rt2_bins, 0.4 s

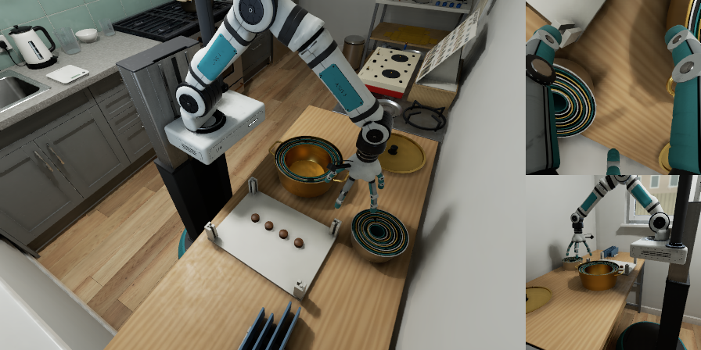R 589 134 156, -1 0 -100, 16 99 0, 158, tips 0 -90 147, 86 -28 147, 53 73 147, -53 73 147, -86 -28 147. Base. Camera 706 -472 835, -43 52 -74, 79 61 -3

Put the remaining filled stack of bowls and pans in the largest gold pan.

0 197 103 127 128 128 128 0 128 128 128 128 128 128 128 128 128 128 128 128 128 128 128 128 128 128
